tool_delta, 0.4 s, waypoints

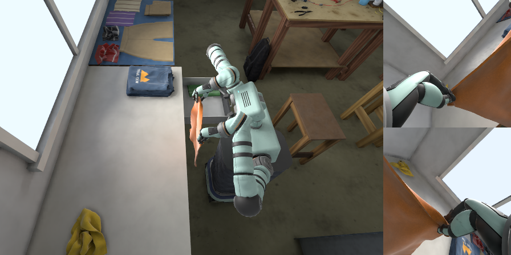R 79 755 637, -20 98 -1, -98 -20 -7, 1, tips 13 30 105, 18 42 105, 5 45 107. L 95 755 408, -20 98 -1, 98 20 7, 0, tips 10 -39 103, 17 -34 102, 2 -41 107. Base. Camera 1932, 5 85 53, 100 -6 0

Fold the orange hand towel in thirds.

R499498561496500500499t505539478i497475486m499485491 L501502561504500500501t508469480i496518488m503516491 B500500500
